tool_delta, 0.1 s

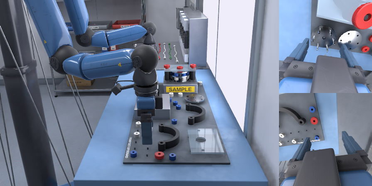R 4 429 776, 0 100 0, -6 0 -100, 94. L 36 468 1494, 0 100 0, -8 0 -100, 94. Base. Camera 560, -2 37 93, 100 5 0

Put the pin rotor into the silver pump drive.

R500500500 L500498503 B500500500
